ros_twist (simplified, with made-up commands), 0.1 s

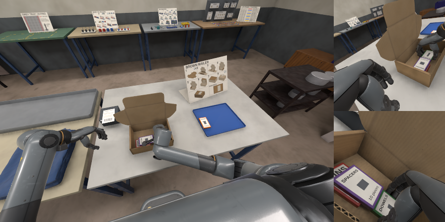R 472 -49 819, 1 -1 -100, 100 -2 1, 50, tips 16 9 124, 26 75 125, 6 76 124, -15 75 121. L 452 244 935, -17 -29 -94, -87 50 0, 36, tips 17 -20 123, 26 -73 125, 6 -73 124, -15 -73 121. Base. Head -14 49. Camera 126 -19 1460, 64 -16 -75, -25 -97 0

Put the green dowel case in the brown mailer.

right_twist: {linear: {x: 0.000, y: 0.000, z: 0.000}, angular: {x: 0.00, y: 0.00, z: 0.00}}
right_gripper: {position: 0.049}
right_thumb: {thumb_x: -0.005, thumb_y: -0.051, thumb_z: 0.000}
right_index: {index_x: 0.000, index_y: 0.030, index_z: 0.001}
right_middle: {middle_x: 0.000, middle_y: 0.016, middle_z: 0.001}
right_ring: {ring_x: 0.000, ring_y: 0.019, ring_z: 0.000}
left_twist: {linear: {x: 0.000, y: 0.000, z: 0.000}, angular: {x: 0.00, y: 0.00, z: 0.00}}
left_gripper: {position: 0.037}
left_thumb: {thumb_x: 0.000, thumb_y: 0.000, thumb_z: 0.000}
left_index: {index_x: 0.000, index_y: 0.000, index_z: 0.000}
left_middle: {middle_x: 0.000, middle_y: 0.000, middle_z: 0.000}
left_ring: {ring_x: 0.000, ring_y: 0.000, ring_z: 0.000}
cmd_vel: {linear: {x: 0.000, y: 0.000}, angular: {z: 0.00}}
head: {pan: 0.00, tilt: 0.00}
